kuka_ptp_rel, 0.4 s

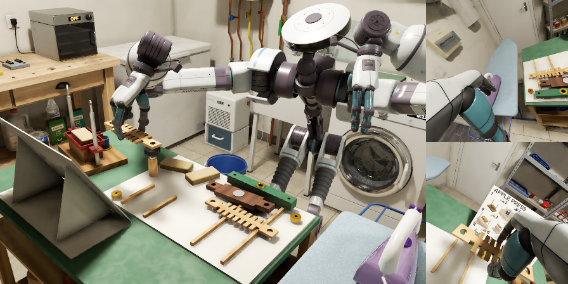R joints 120 51 -55 100 59 -99 50, 820 -310 217, 0 0 -100, 97 -23 0, 32, tips 22 22 153, 21 95 154, 9 55 79. L joints 151 65 -70 136 91 -112 86, 514 252 286, 0 0 -100, -94 -34 0, 119, tips 21 14 152, 30 -130 154, 6 -130 154. Torso joints 281. Camera 1583 394 684, -78 -44 -44, -50 87 3

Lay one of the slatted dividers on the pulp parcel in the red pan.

R: PTP_REL {A1 4.66, A2 2.44, A3 2.65, A4 -3.68, A5 2.49, A6 -4.09, A7 -4.80}
R: GRIP(16.7)
L: PTP_REL {A1 0.06, A2 -0.11, A3 0.01, A4 -0.03, A5 0.04, A6 -0.06, A7 0.06}
